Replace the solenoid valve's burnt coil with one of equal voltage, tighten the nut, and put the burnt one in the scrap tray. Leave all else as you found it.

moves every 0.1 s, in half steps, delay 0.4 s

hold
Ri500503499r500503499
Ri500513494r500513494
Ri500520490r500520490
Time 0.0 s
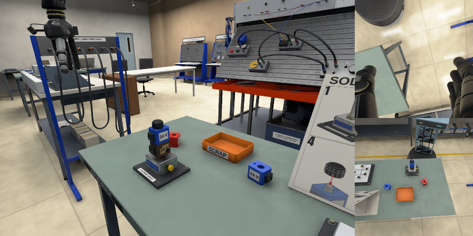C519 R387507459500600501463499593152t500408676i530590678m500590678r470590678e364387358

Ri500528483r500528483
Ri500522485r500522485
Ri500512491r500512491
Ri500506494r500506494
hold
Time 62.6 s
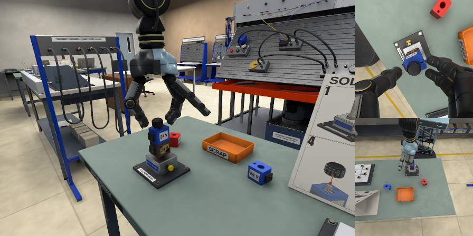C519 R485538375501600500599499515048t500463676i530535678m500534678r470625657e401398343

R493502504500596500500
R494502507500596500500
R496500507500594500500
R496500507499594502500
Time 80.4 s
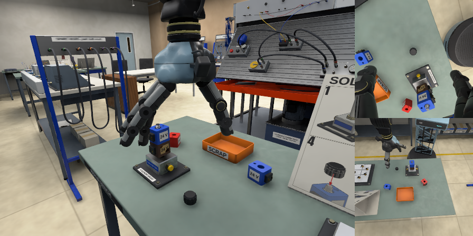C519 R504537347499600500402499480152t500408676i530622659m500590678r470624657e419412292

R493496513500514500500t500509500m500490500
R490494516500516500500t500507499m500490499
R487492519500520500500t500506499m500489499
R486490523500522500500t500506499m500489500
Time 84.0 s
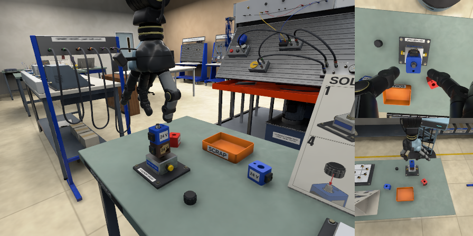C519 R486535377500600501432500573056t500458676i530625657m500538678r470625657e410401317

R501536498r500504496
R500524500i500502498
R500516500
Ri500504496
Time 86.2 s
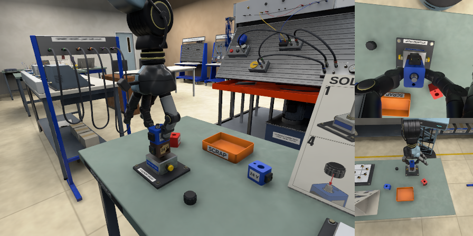C519 R486548377500600501431499573033t500471675i530619662m500528678r470619661e416406319

Ri500492505r500492505
R498496499i500492505r500492505
R498492499500502500500i500493504r500492505
R498486499500504500500
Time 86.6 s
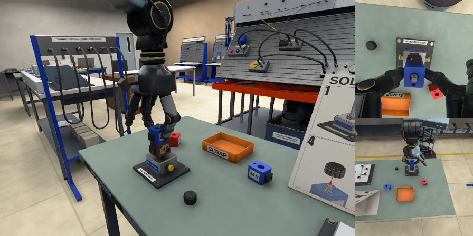C519 R486548377500600501432499573033t500471675i530609669m500527677r470609669e417406319

R498482499500506500500
R499478498
R498474499i500498501r500501499
R501472498
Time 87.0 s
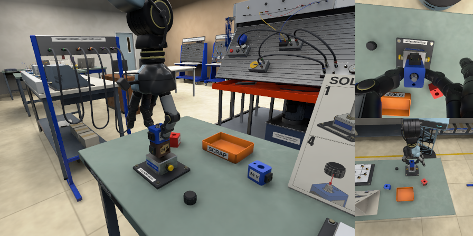C519 R486547377500600501432499573033t500471675i530601674m500527677r470601674e416406319

R501472498
R501480498t500531487m500454476r500498500
R501490498
R501494498i500499500r500496501
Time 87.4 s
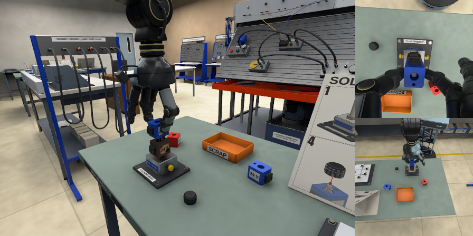C519 R485542377500600501434499575033t500471675i530598675m500528677r470598675e414404319

hold
hold
R501490498i500498500
R501480498
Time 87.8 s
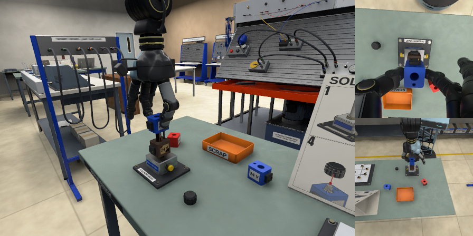C519 R486539377500600501434499575033t500472675i530597676m500528677r470596675e412403318

R501468498
R499462502
R496456509
R488454515
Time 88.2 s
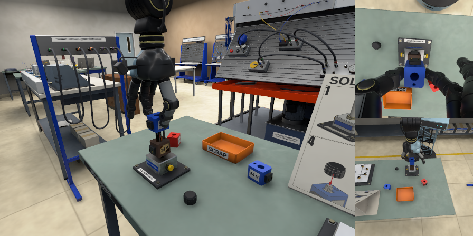C519 R486538376500600501434499575033t500472675i530595676m500528677r470594676e412402318

R470468529
R453488543
R442506553
R440512556
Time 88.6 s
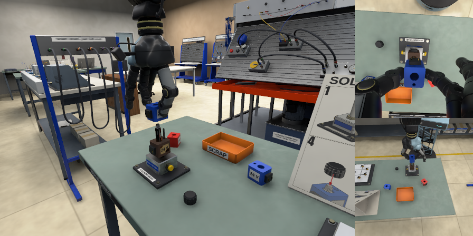C519 R485530377500600501434499575033t500472675i530594676m500528677r470594676e408400317

R438514560
R440514563
R440514561
R443516557
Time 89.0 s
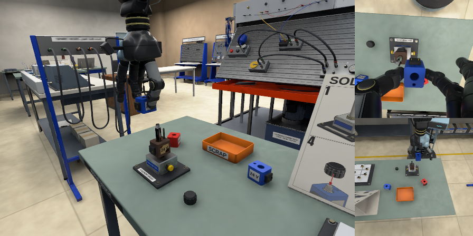C519 R475528387500600501434500575033t500472675i530594676m500528677r470594676e403397321

R453534545
R467558533
R484576514
R493584504
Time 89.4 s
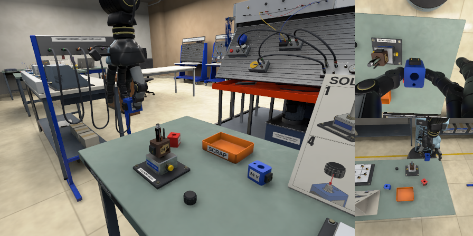C519 R463532399500600500434500575033t500472675i530594676m500528677r470594676e401396328

R498584499
R498578499
R501570498
R501562498
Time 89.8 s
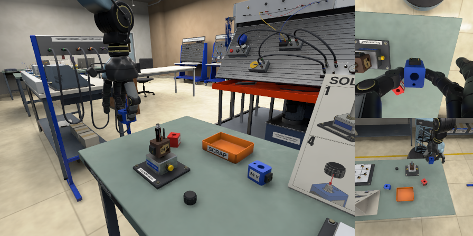C519 R457542405500600500434500575033t500472675i530594676m500528677r470594676e405399334

R500552500
R500542500
R500532500
R500524500
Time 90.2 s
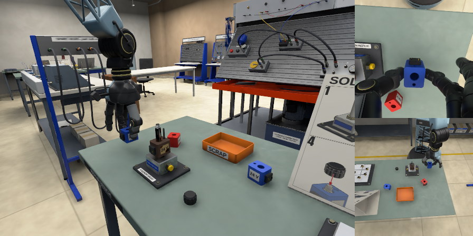C519 R457561405499600500434499575033t500472675i530594676m500528677r470594676e414406339

R498516499
R499510498
hold
hold
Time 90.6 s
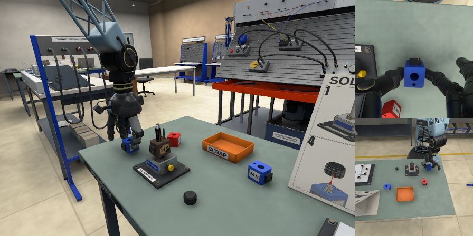C519 R457570405499600501434499575033t500472675i530594676m500528677r470594676e418411343

hold
R499500502
R499502502
hold
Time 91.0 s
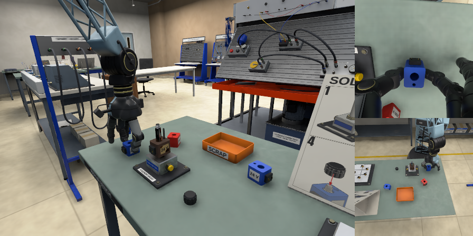C519 R457572405500600501434499575033t500472675i530594676m500528677r470594676e420412344

R500502500
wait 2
Rt500516495m500474491
Rt500501500m500499500
Rt500499500m500500501
R500504500m500501500
Rt500500499
Rt500499499i500502499m500500499r500502499
Rt500495500i500504498m500504500r500504498
Rt500490501i500514493m500509500r500514493
Rt500488501i500522488m500510500r500522488
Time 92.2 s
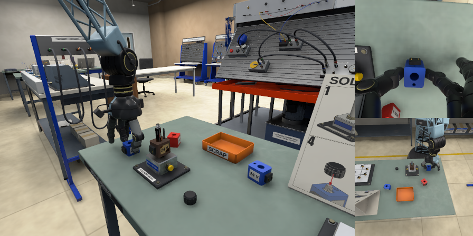C519 R457572405500600501434499575037t500470676i530594676m500530678r470594676e420412344

R501498498t500492500i500520488m500506500r500520488
Rt500496500i500514490r500515489
Rt500499500i500509493r500509493
Ri500506495r500506495
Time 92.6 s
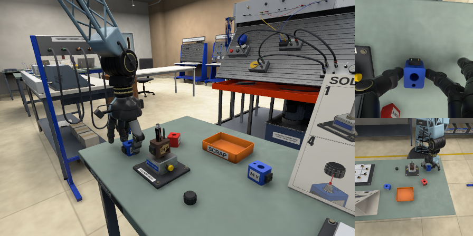C519 R457573405500600501434499575045t500466675i530599674m500534678r470599674e420413344

hold
R500500500i500502498r500501499
Rr500501499
R499500502
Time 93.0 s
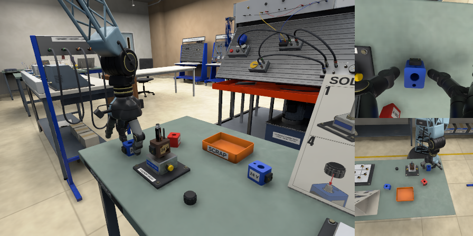C519 R457572405500600501434499575058t500458676i530620661m500540678r470621660e420412344

hold
hold
hold
hold
R499490502
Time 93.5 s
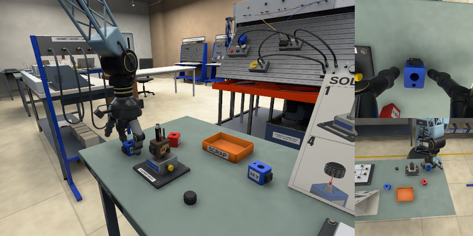C519 R457572405500600501434499575058t500458676i530625657m500540678r470624657e420412344

R498478501
R498464499
R499456498
R501444498
R501432498e473472468
R502420501
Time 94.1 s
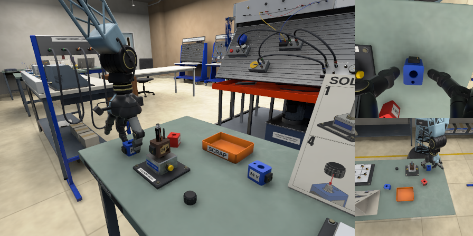C519 R456570406500600501434499575058t500458676i530625657m500540678r470624657e419411343

R499410502
R499404502
R503408497
R522424479
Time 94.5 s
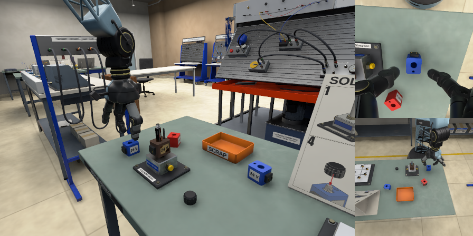C519 R456557405500600501434499575058t500458676i530625657m500540678r470624657e413406339

R541444463
R558472447
R568490437499498502500
R569498434
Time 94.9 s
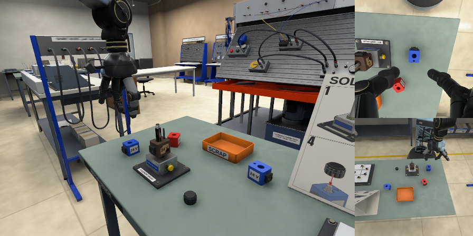C519 R457537405500600501434499575058t500458676i530625657m500540678r470625657e403398332

R567498433
R564498436
R563500440499498498500
R548520451
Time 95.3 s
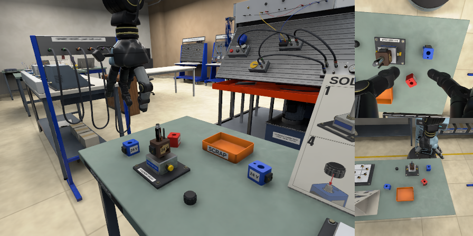C519 R469532394499600501433499574058t500458676i530625657m500540678r470625657e403397326

R534538466
R517546482500500500500
R506542493
R501532498
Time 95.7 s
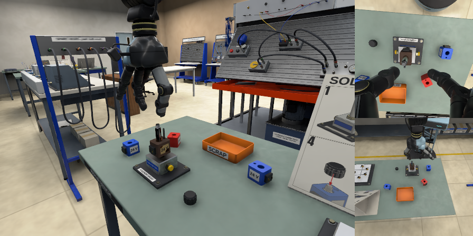C519 R483532380500600501432499574058t500458676i530625657m500540678r470625657e407399319

R498524499
R500512500
hold
R499498502
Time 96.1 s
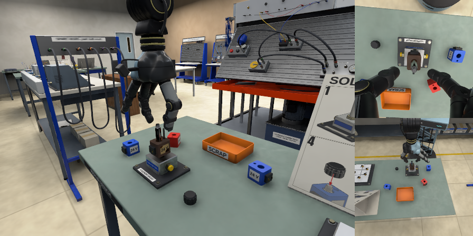C519 R486541377499600501432499574058t500458676i530625657m500540678r470625657e413403318

hold
Rt500502500m500499500
R498508499i500499501m500497500
R498516499t500507499i500495504m500489498r500495504
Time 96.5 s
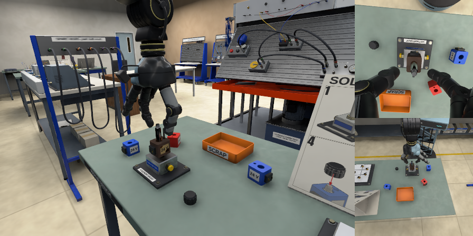C519 R486543377500600501432499574058t500458676i530625657m500540678r470625657e414404318

R500528500t500501500i500500501m500499500r500500499
R500536500i500501499r500501499
R500542500
R500540500
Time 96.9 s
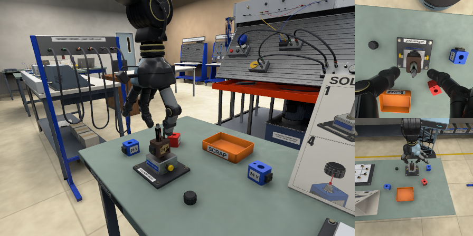C519 R485544377500600501432499574056t500459676i530624657m500538678r470624657e414405319

R498530499
R498522499
R498512499
hold
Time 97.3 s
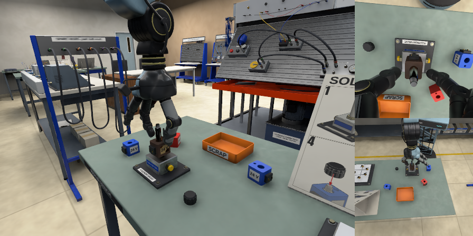C519 R486552377499600501432499574053t500461676i530624657m500537678r470625657e418408320

hold
Rt500501500m500499500
Rt500505500m500495500
hold
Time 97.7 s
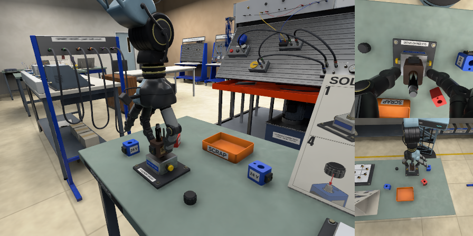C519 R485556377499600501432499574054t500460676i530624657m500537678r470625657e420410320

Rt500505500m500495500
Rt500505500m500496500
Rt500505500m500496500
Rt500505500m500496500
Rt500499500m500496500
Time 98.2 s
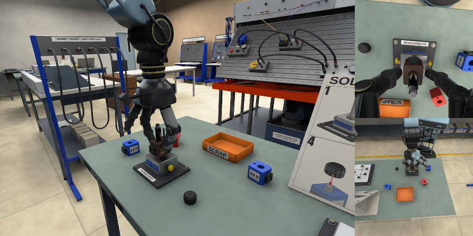C519 R485556377500600501432499574046t500464676i530624657m500533678r470625657e420410320

Rt500499500m500496500
Rt500506499i500499501m500492498r500499501
Rt500520494i500494505m500475491r500494505
Rt500531488i500493506m500460480r500493506
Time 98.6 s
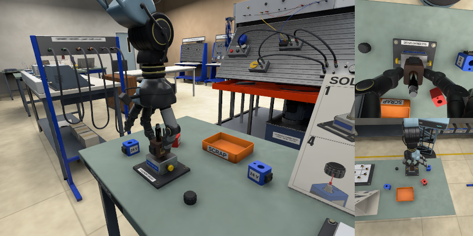C519 R485556377500600501432499574039t500468676i530624657m500529678r470625657e420410320

Rt500532486i500492506m500456477r500492506
Rt500533487i500492506m500455477r500492506
R500498500t500532487i500492506r500492506
Ri500492505r500492505
Ri500492505r500492505
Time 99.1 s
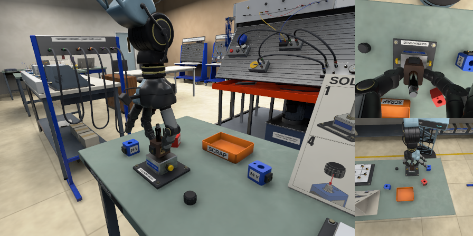C519 R485556377500600501432499574033t500470675i530619662m500526677r470619661e420410320

Ri500492505r500492505
Ri500492505r500492505
Ri500492505r500492505
R500496500i500493503r500492504
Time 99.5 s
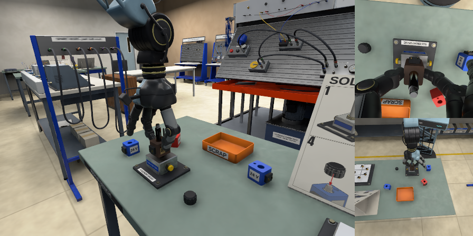C519 R485556377499600501432499574033t500471675i530611668m500527677r470611667e420410320

hold
hold
Ri500498501r500497501
hold
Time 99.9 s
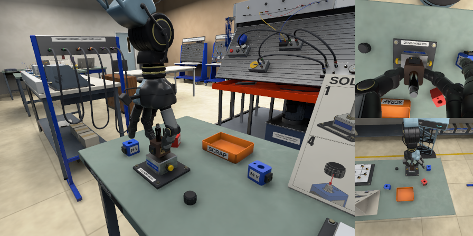C519 R485556377500600501432499574033t500471675i530601674m500527677r470602673e420410320

R498496499
R499492498500502500500
R499488498500504500500
R499484498500504500500
R498478499
R500472500
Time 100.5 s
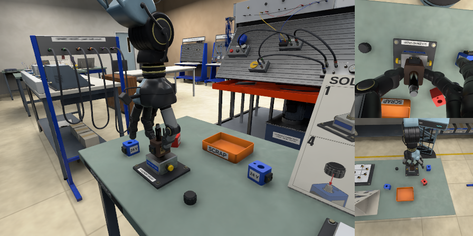C519 R485555377500600501432499574033t500471675i530595676m500527677r470594676e420409320

R500470500
R500468500
R498468499
R498468499
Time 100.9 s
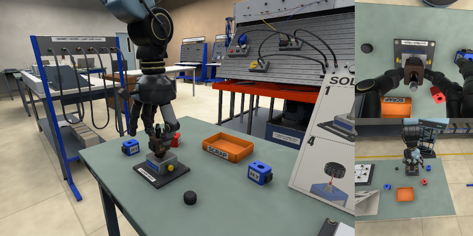C519 R485552377500600501434499575033t500471675i530595676m500527677r470594676e418408320

R498474499
hold
hold
hold
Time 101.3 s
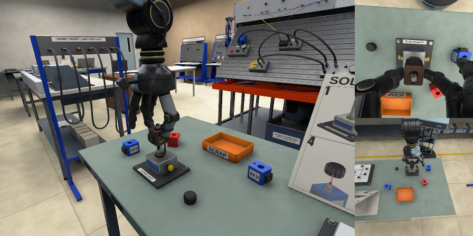C519 R485546377500600501434499575033t500471675i530595676m500527677r470594676e415405319

hold
R498488499
R500476500
R500464500
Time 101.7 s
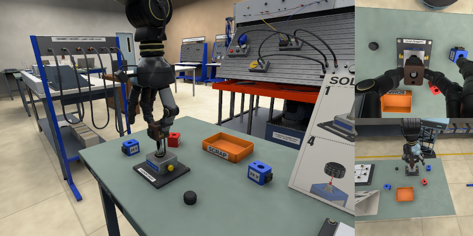C519 R485543377500600501434499575033t500471675i530595676m500527677r470594676e414404319

R500458500
R500448500
R506444502
R524458511
R546478521
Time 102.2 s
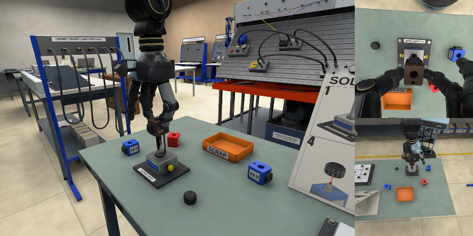C519 R485539377500600501434499575033t500471675i530595676m500527677r470594676e412402318

R563500529
R572516532
R574526532
R574530534
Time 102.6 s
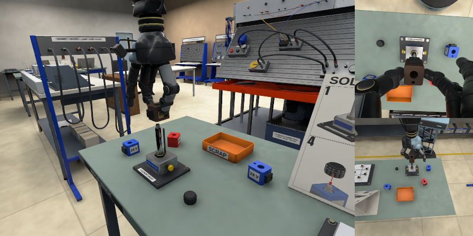C519 R487529378500600501434499575033t500471675i530595676m500527677r470594676e408400318

R573530538e562560525
R573530538e559564526
R575528536
R576526535
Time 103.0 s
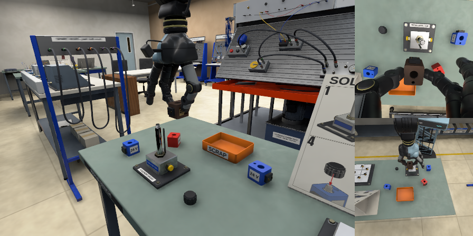C519 R502531384499600501434499575033t500471675i530595676m500527677r470594676e420409322

R575526536
R575530536
R573534536
R567542530
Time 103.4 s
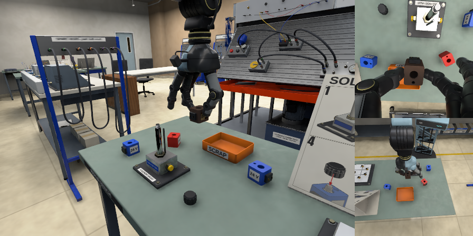C519 R515537391498600501434499575033t500471675i530595676m500527677r470594676e433423328

R546556521
R526566513
R511564505
R504560501
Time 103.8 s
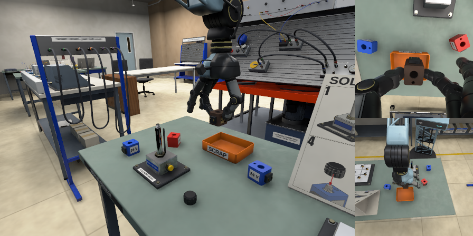C519 R533544399498600501434498575033t500471675i530595676m500527677r470594676e443439336

R501550498
R498544499
R498534499
R499526502
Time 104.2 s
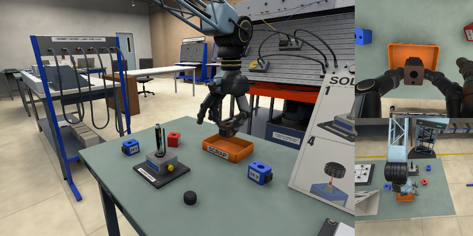C519 R540557402499600501434499575033t500471675i530595676m500527677r470594676e449452342

R500516500
R502510501
R501504498
hold
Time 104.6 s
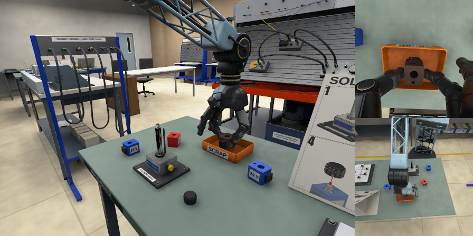C519 R540567402499600501434499575033t500471675i530595676m500527677r470594676e451456342

R501500498
hold
hold
R500502500
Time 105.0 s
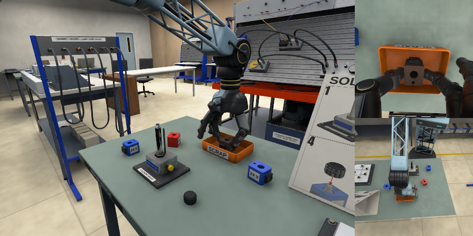C519 R540569402499600501434499575033t500471675i530595676m500527677r470594676e451458342

R500504500t500524491m500464484
Rt500508498m500487497
Rt500499500m500500501
hold
R499504502t500499500m500500499
Rm500500499
Rt500497500m500502499
Rt500493500i500510495m500507500r500510495
Rt500492500i500517491m500507500r500517491
